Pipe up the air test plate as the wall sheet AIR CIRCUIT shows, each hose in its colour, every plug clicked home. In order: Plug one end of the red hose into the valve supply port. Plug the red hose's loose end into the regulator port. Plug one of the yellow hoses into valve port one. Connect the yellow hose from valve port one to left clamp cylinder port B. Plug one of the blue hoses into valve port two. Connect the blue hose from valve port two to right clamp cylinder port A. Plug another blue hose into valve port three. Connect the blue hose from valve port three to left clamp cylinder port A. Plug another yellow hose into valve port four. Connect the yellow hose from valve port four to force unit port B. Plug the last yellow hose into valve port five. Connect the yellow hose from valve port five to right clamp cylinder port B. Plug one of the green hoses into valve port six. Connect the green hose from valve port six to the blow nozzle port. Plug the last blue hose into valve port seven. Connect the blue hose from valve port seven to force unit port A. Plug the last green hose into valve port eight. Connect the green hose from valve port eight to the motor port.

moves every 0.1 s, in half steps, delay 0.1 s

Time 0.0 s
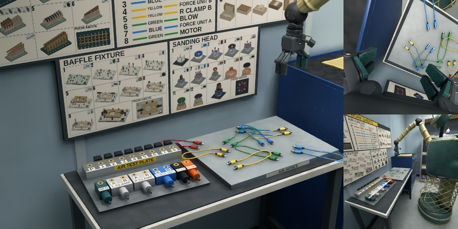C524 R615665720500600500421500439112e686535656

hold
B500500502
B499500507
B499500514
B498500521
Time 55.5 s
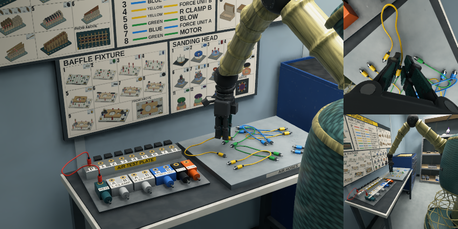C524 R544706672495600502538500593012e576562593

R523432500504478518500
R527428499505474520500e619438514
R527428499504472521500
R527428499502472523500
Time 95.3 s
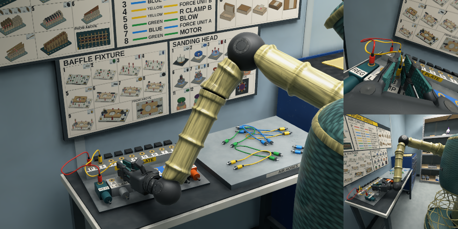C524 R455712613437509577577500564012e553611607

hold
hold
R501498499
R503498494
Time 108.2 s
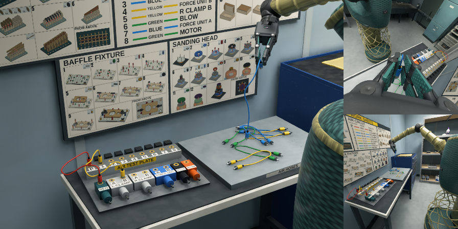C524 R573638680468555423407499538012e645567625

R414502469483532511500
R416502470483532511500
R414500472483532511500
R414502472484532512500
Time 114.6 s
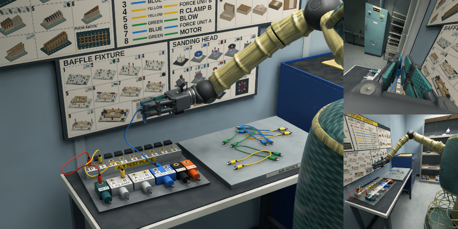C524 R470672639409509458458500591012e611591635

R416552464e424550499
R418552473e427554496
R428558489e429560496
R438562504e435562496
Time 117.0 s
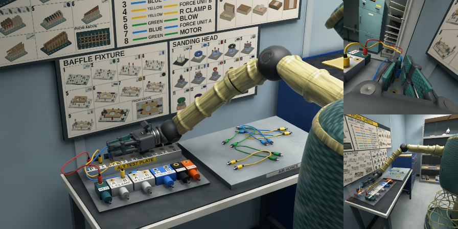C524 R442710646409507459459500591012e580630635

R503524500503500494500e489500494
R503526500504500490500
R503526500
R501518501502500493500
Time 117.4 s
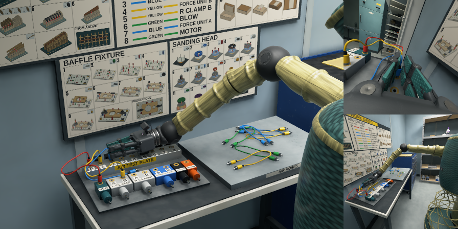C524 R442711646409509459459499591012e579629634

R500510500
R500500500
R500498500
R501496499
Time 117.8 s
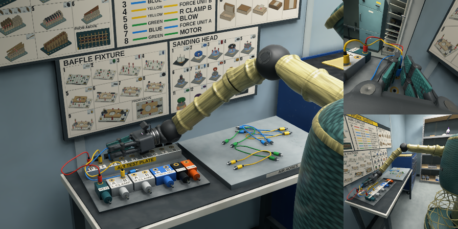C524 R442711646410511459459500591012e579628633

hold
hold
R503498500
R503500500500500500512
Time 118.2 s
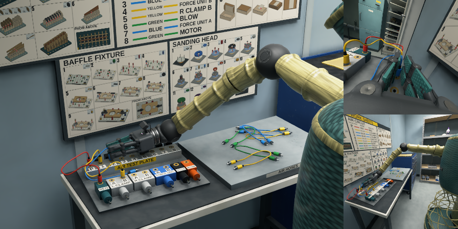C524 R442711646410512459459500591012e579628633

hold
R500502500
R500500500
hold
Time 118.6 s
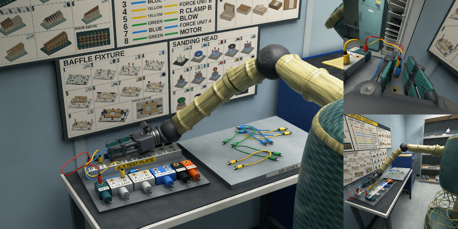C524 R442712646410512459459500591025e579628633

R506496503
R514496506
R528492512
R541486519
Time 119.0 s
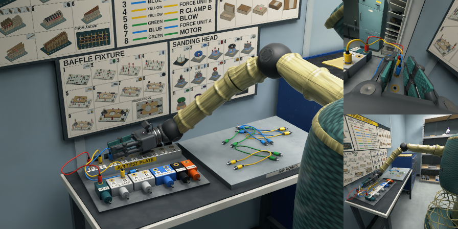C524 R445711648409512459459500591025e582626635

R552472522
R556462524500498497500
R551458518503498492500
R537462509506500486500e521430491
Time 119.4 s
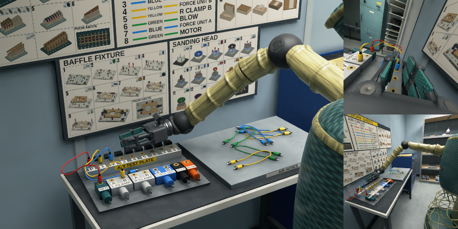C524 R457704652410514459459500591025e591617637

R520470498509498480500e498426474
R506480489510498476497e481426463
R497488483513498473497
R496496482515500472500
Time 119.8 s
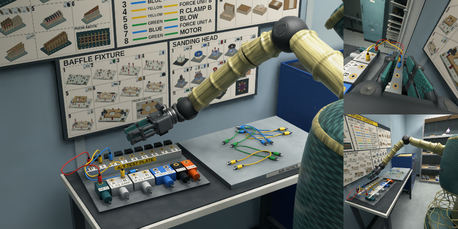C524 R459699651414532460458500591022e588602631

R496498487509500480500e495468483
Re531508520
R503502503e547530538
Re550534538
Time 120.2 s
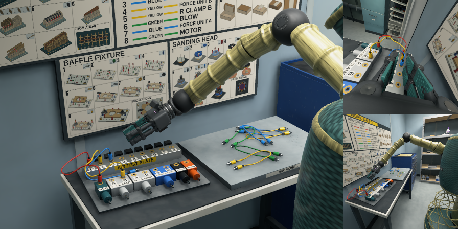C524 R459699650417540462459500591022e592601632

Re546538536
Re542538532
Re542538529
Re538540528
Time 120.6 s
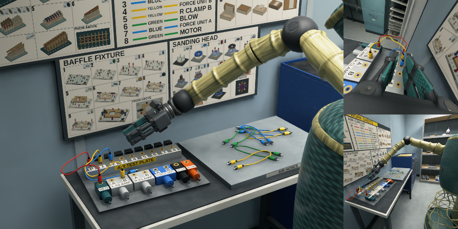C524 R459699649417541462459500591022e601609639

Re535540525
Re532540522
Re531542520
Re529542519
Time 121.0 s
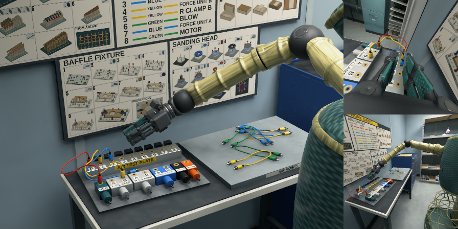C524 R459699649417541462459500591022e608617644

Re528542518
R500498500e527542516
Re524538513
Re522538512
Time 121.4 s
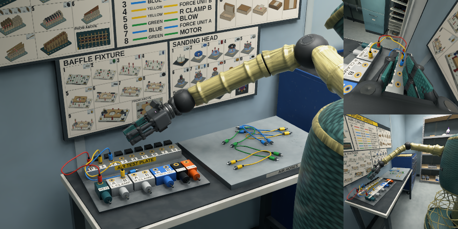C524 R459699649417541462458500591022e614626647

Re522544512
Re521544510
Re517542509
R497498494503500494500e506514503
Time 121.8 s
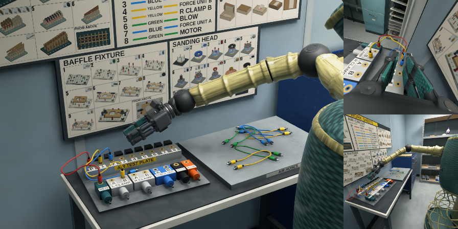C524 R459699649417541462458500591022e618635650

R496500487507500482500
R493496479513500473500
R493498476515500469500
R496500479515500466500
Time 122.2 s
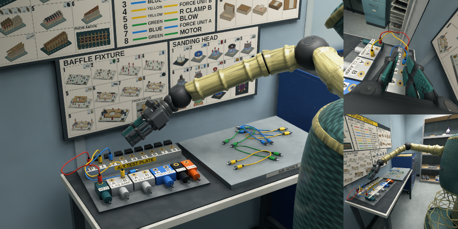C524 R458699646425557466459500591022e610619645

R497502483515498466500
R497504483516498468500
R496506482516498468500
R496510482516496468500
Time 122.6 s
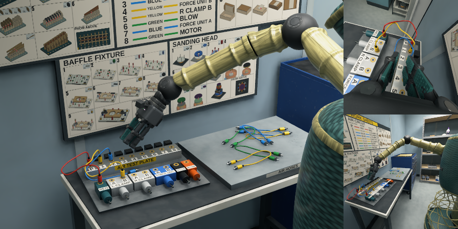C524 R458700642441576472458500591022e595600633

R497512483516494468500
R496512484516494468500e422460433
R497512483516494468500
R496514482516494468500
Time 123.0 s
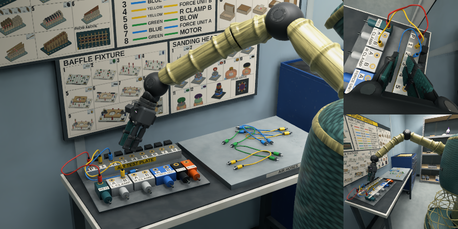C524 R457702639461590480454500589022e579591619

R496514482516494468500
R496512484518494469500
R496512484518494469500e432500438
R497518483518494472500e440510449
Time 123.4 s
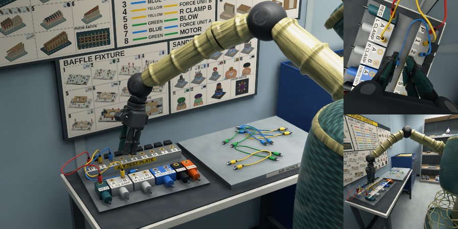C524 R456705636483598490450500587022e563589605

R497524486515494475500e449516455
R497526489512496480500
R497526491507498487500
R499524493504498493500
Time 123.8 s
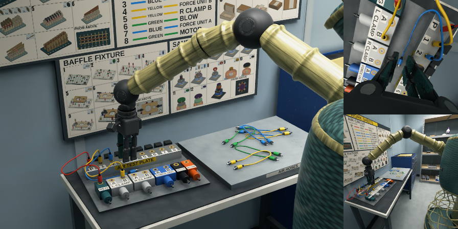C524 R456710633498600499447500585022e554592598

R500520497
R501514499
hold
hold
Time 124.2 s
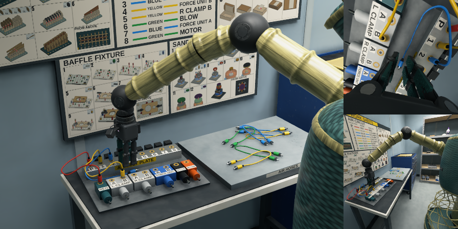C524 R456714633499600499447500585022e552594597

hold
R496506499503504494500
R494514497507506490500
R494526494507504490500
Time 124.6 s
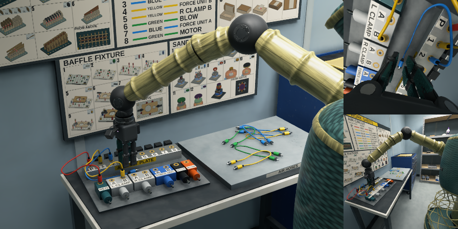C524 R455715633503600502449500586022e550596594

R499530499504504493500
R500532503
R500530506
R499526504
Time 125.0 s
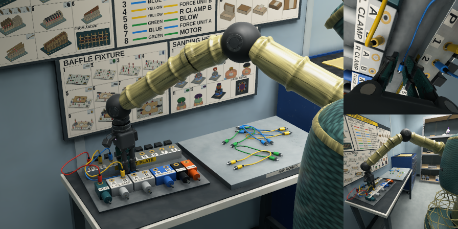C524 R455722633506600503451500587022e546601593

R500524503
R501520501
R501514501
R500506500
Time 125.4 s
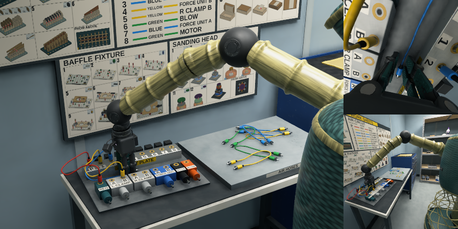C524 R455725633506600503451500587021e545603594

hold
R500506500501500499490
R500506500501500499490
R500506500499500499490
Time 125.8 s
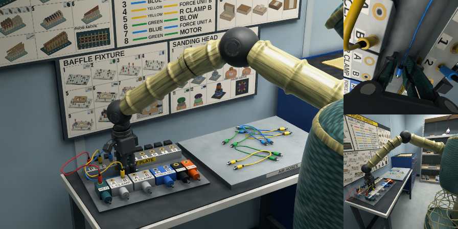C524 R455726633506600504451499587013e545603593

R500506500499500499493
R500506500500500500493
R500506500500500500493
R500506500500500500500
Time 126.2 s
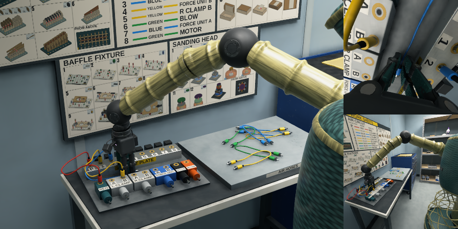C524 R455726633506600503451500587013e545604593

hold
hold
R500500500e506500506
R500492500e506496506
R500480500e510486502
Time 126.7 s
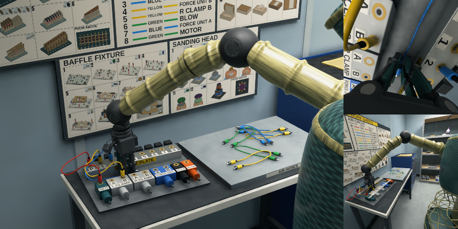C524 R455725633506600503451500587012e545603594

R501468499500502503500
R501462496497506506500
R501460496494510511500
R503460494493516515500
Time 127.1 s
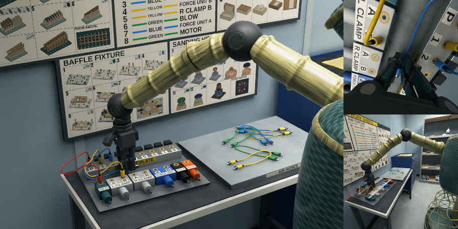C524 R455718633501600501454499589012e549597595

R504462490493518518500
R503466489491522522500
R503474489488524525500
R504478487490524527500
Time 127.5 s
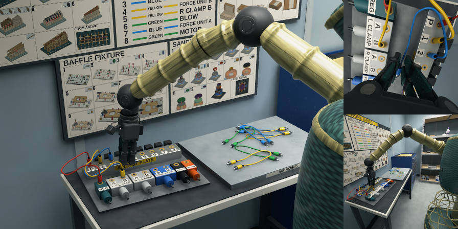C524 R456711631485599496469499595012e558587598

R504478487492524527500
R506480483494524528500
R507482482495524530500
R509488480497526528500
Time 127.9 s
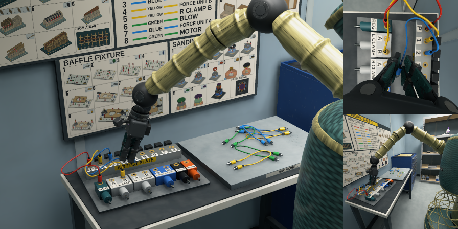C524 R457707627464593496487499599012e567578601

R509488480497526528500
R509492478499524528500
R510492476501524530500
R510494476502524528500
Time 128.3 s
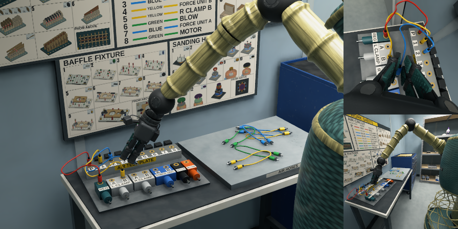C524 R459705623444583504507499600012e573572601

R510492476504524527500
R510494476505524528500e507488496
R512494478507524527500e506494500
R510494479507526527500e503502503
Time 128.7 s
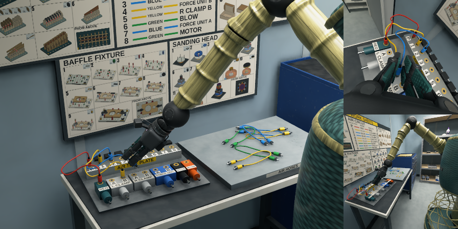C524 R461703618430569518525499597012e575569599

R509492478509526527500e503512514
R510492476511526526500e496516513
R513494479512524527500e483516500
R512496478514524526500e468520489
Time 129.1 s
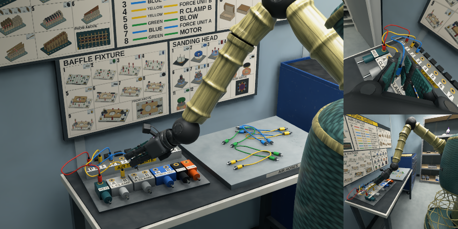C524 R464701613423553537543500590013e574571600

R509496478514524526500e470534504
R509500480515526524500e471550519
R512506483518526524500
R510510485518526524500
